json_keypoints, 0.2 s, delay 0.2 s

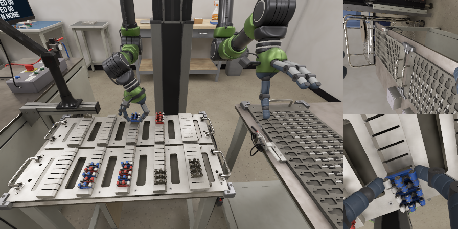R 408 -190 58, 0 -12 -99, -24 -96 12, 59, tips 0 -27 145, 12 24 150, -12 74 147. L 671 221 303, 88 0 -47, -47 0 -88, 126, tips 0 75 145, 12 -74 147, -12 -74 147. Base. Camera 987 -71 512, -79 6 -61, 6 100 2
{"right": {"points": [408.1, -176.1, 176.9, 417.4, -152.6, 53.2, 398.3, -228.4, 62.4], "thumb": [0.0, -27.0, 145.5], "index": [11.5, 23.8, 150.0], "middle": [-11.5, 73.7, 146.7]}, "left": {"points": [564.6, 220.9, 359.4, 636.5, 220.5, 238.7, 704.8, 221.2, 367.8], "thumb": [0.0, 75.2, 145.4], "index": [11.5, -74.0, 146.6], "middle": [-11.5, -74.0, 146.6]}, "base": [0.0, 0.0, 0.000]}

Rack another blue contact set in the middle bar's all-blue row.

{"right": {"points": [408.1, -176.3, 174.8, 416.8, -153.6, 51.4, 398.4, -226.4, 59.8], "thumb": [0.0, -24.7, 144.7], "index": [11.5, 20.5, 149.3], "middle": [-11.5, 73.6, 146.8]}, "left": {"points": [564.5, 220.9, 359.4, 636.4, 220.6, 238.7, 704.8, 221.2, 367.8], "index": [11.5, -74.1, 146.5], "middle": [-11.5, -74.1, 146.5]}, "base": [0.1, 0.0, 0.000]}
